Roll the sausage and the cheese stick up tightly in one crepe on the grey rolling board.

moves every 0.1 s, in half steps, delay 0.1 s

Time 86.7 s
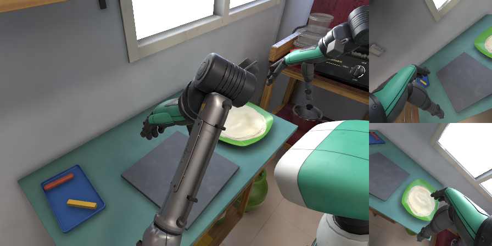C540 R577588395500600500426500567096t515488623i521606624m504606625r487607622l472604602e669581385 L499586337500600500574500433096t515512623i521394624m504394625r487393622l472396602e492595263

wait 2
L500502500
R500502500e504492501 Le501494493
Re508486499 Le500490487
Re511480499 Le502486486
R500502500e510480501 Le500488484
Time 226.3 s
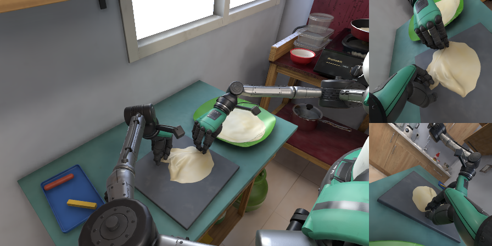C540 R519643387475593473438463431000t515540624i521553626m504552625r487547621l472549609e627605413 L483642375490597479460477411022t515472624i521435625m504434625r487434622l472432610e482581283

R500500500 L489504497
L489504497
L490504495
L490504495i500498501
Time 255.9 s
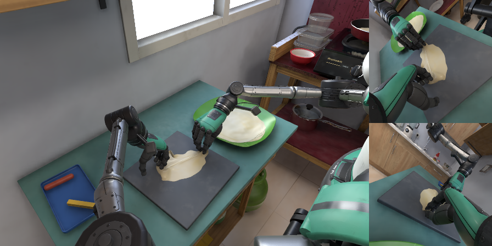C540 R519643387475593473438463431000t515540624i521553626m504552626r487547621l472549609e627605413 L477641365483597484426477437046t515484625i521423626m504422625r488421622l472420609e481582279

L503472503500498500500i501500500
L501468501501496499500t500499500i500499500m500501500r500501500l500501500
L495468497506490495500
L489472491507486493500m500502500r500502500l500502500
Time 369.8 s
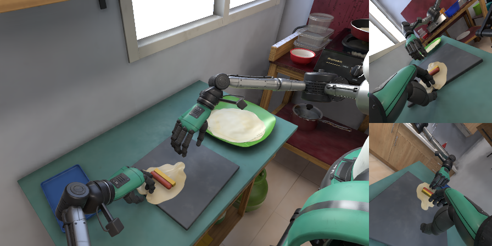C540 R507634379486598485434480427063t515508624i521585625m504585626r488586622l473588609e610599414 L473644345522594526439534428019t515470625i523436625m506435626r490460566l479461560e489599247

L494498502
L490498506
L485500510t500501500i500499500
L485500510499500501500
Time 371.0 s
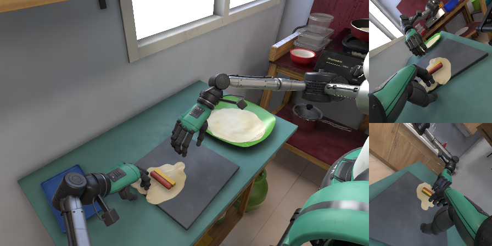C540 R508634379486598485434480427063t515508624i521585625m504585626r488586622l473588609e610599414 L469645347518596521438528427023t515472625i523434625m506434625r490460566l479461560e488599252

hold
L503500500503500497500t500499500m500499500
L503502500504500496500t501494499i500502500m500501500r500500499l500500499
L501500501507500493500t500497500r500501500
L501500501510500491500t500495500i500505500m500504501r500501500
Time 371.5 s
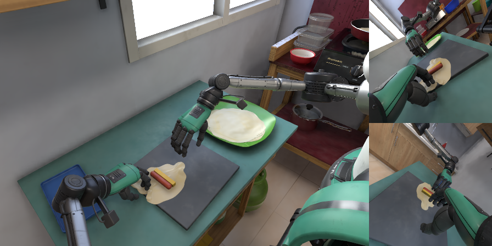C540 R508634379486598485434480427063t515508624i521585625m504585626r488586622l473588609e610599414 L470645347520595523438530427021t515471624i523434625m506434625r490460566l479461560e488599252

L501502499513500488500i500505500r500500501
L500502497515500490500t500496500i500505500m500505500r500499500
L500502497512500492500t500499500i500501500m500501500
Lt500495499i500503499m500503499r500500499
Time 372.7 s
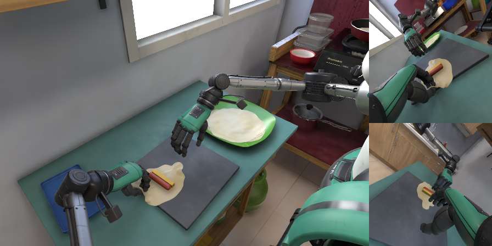C540 R507634379486598485434480427063t515508624i521585625m504585626r488586622l473588609e610599414 L470644348516597518437524426001t515459623i523443624m506443624r490460560l479460554e487598252

L504498502485500513500l500499499
L504496502485500513500r499499499l500499499
L501498501487500512500m500501500r499499499
L500498503490500509500
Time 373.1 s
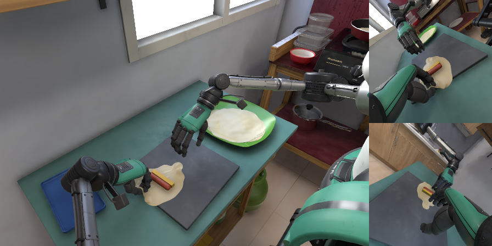C540 R508634379486598485434480427063t515508624i521585625m504585626r488586622l473588609e610599414 L471644348507599508436510424000t515459623i523444625m506443624r490459558l479459552e486596253

L501498501491500508500r500499499
L501498501494500505500m500502499
L501498501497500503500
hold
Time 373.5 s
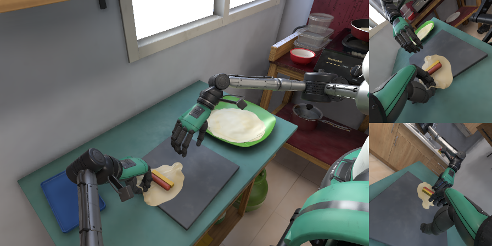C540 R508634379486598485434480427063t515508624i521585625m504585626r488586622l473588609e610599414 L470644348502600502435503424000t515459623i523444625m506444624r490458557l479459552e485595255

hold
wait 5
R503498503r500501500 L501498499499500501500
R505498506t500499500i500501500m500501500l500501500 L503494500
R507500507 L503490503499500501500
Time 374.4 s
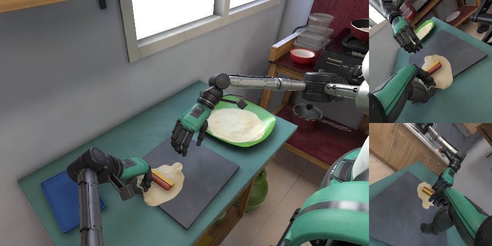C540 R508634380486598485434480427063t515508624i521585625m504585626r488586622l473588609e611599414 L471643348501600501435502424000t515459623i523444625m506444624r490458557l479459552e485594255

R508500509t500499500i500501500m500502500r500501500l500501500 L503486503497500503500
R509500510 L505486503496500504500
R511500512t500499500i500502500r500502500l500501500 L507486505496500504500
R511498512 L508486506496498504500
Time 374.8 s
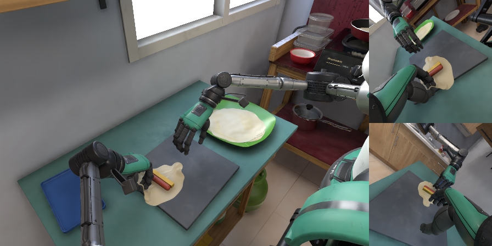C540 R510634382486598485434480427065t515507624i521586626m504587626r488587622l472590609e612599414 L471641348499600499435498424000t515459623i523444625m506444624r490458557l479459552e485594256

R511498512t500498500m500501500l500501500 L509486508494496505500
R511498512r500501500 L511486509493496504500
R511498512t500498500i499501500m500502500r500501500l500501500 L509486510493498504500
R511500512r500501500 L509488510493498507500
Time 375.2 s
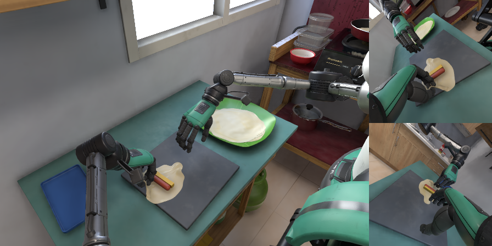C540 R512633385486598485434479427068t515505624i521588626m504588626r488589622l472590609e615599415 L473638350496600494437493422000t515459623i523444625m506444624r490458557l479459552e484592257

R509500510i500502500r500502500l500502499 L511490512491498508500
R509500510t500499500e510494505 L513492512490498509500
R511500512m500501500 L512492513490498509500
R511500512t500499500 L511492512488498508500
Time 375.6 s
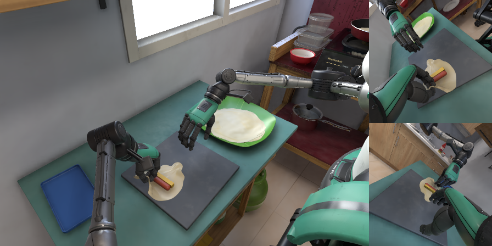C540 R514634387486598485434480427070t515504624i521590626m504589626r488591622l472592608e617598416 L475636352490599487439484422000t515459623i523444625m506444624r490458557l479459552e483591261

R509498510t500499500i500501500 L509494510490498506500
R507500507t500499500l501499500 L507496507493498507500
R504500504 L505498506494500505500
Rl500499501 L505498503
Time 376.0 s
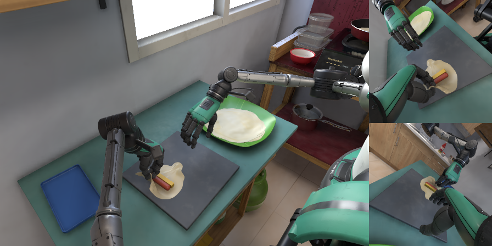C540 R516634389486598485434479427072t515503624i521591626m504590626r488591622l473591608e619597416 L477635354485597480441475423000t515459623i523444625m506444624r490458557l479459552e482590265

hold
hold
Rl500501500
Rl500502499
L501500501499498501500
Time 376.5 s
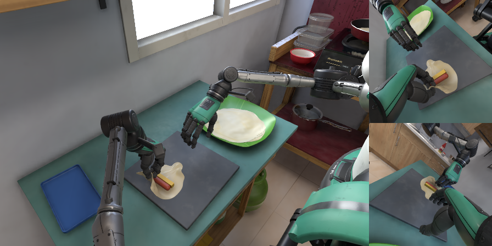C540 R516634389486598485434480427072t515503624i521591626m504590626r488591622l472592608e619597416 L477635354484597479441474423000t515459623i523444625m506444624r490458557l479459552e482590266

L504500504496498504500
L507498507491496505500
L509498510488496508500e497488524
L511498512487496509500
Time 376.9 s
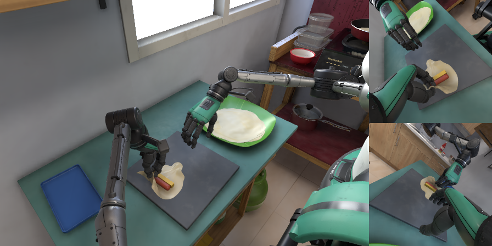C540 R516634389486598485434480427072t515503624i521591626m504590626r488591622l473590609e619597416 L478635355483595476443470423000t515459623i523444625m506444624r490458557l479459552e482590268

L512500513485494510500
L512500513485494510500
L512500513485494510500
L512502513485496510500
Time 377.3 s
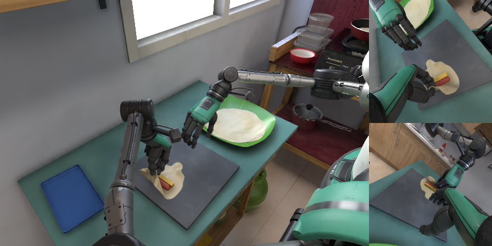C540 R516634389486598485434480427072t515503624i521591626m504590626r488591622l473590609e619597416 L480635358476590464450457425000t515459623i523444625m506444624r490458557l479459552e482588275

L511508512485496510500
L509508510487496509500
L508510509488496508500
L507508507493498507500
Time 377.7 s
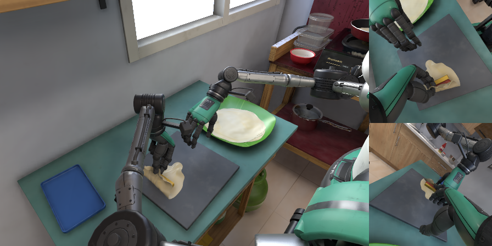C540 R516634389486598485434480427072t515503624i521591626m504590626r488591622l473590609e619597416 L482636359472584454455447428000t515459623i523444625m506444624r490458557l479459552e483587283

L505506506494500505500
hold
hold
L501500499500500500500
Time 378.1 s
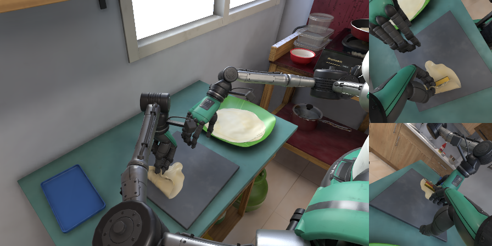C540 R516634389486598485434480427072t515503624i521591626m504590626r488591622l473590609e619597416 L483637361469581450458441431000t515459623i523444625m506444624r490458557l479459552e484587287

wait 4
L501500501
L503502503497500500500
L504502504496500501500
L504502504496502504500
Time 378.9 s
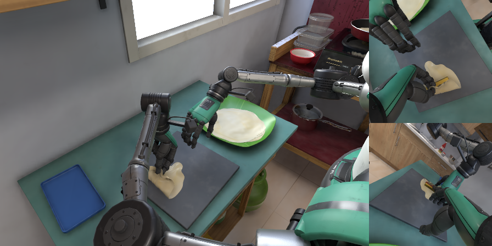C540 R516634389486598485434480427072t515503624i521591626m504590626r488591622l473590609e619597416 L484638361469580449458441432000t515459623i523444625m506444624r490458557l479459552e485587287

L505504503496502504500
L507506502494502502500
L505506503494502502500
L504506504496504504500
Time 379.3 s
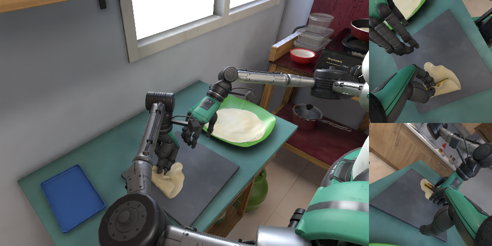C540 R516634389486598485434480427072t515503624i521591626m504590626r488591622l473590609e619597416 L485639361467578446458437435000t515459623i523444625m506444624r490458557l479459552e485587290

L503504503
L501502501499502501500
hold
L500500500499500501500
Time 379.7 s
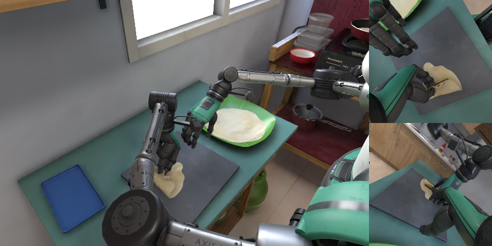C540 R516634389486598485434480427072t515503624i521591626m504590626r488591622l473590609e619597416 L485639362464576446458435437000t515459623i523444625m506444624r490458557l479459552e486587292

hold
hold
L501500499
hold
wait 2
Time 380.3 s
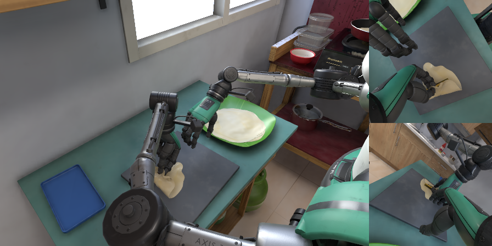C540 R516634389486598485434480427072t515503624i521591626m504590626r488591622l473590609e619597416 L485640362464575445459434437000t515459623i523444625m506444624r490458557l479459552e486587292

L500498500503500497500
L500498500506500495500
L500498500510500494500
L500498500515500492500
L499496499516500491500
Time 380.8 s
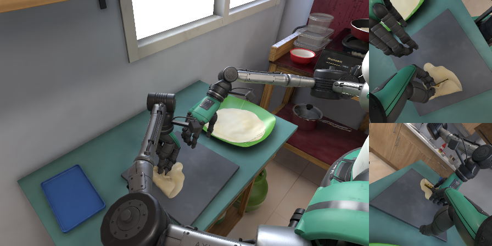C540 R516634389486598485434480427072t515503624i521591626m504590626r488591622l473590609e619597416 L485640362466579448456439434000t515459623i523444625m506444624r490458557l479459552e486588290

L501498499516502488500
L500498500518502487500
L499498499519500488500m500501500
L499498499518500490500t501499500i500501500m500500501r500500502l500500501
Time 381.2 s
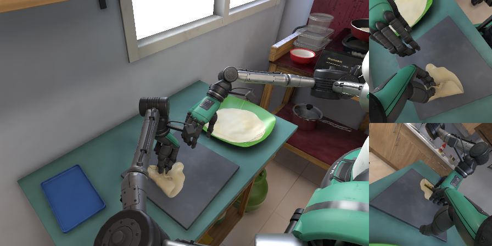C540 R516634389486598485434479427072t515503624i521591626m504590626r488591622l473590609e619597416 L485640363472586458452449429000t515459623i523444625m506444624r490458557l479459552e484590284

L500498500516500488500t500504501i500498500m500498501r500501504l500500503
L500498500518500487500t500506502i500497501m500497501r500503505l500501503
L500498500519500488500t500507501i500496500m500497500r500501506l501502506
L501500499516502488500m500497500l501502504
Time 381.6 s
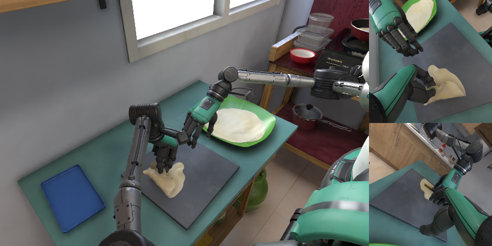C540 R516634389486598485434479427072t515503624i521591626m504590626r488591622l473590609e619597416 L485639363481594471448465422005t515462624i523442625m506442625r490459561l478459555e484592277

L501498499516502488500r500500502e499504472
L500500497518500487500t500503500i500497500m500497500r500500501l500500501
L501498499519502488500t500503500m500497500l500500501
L500500500515502490500t500504500i500496500m500497500
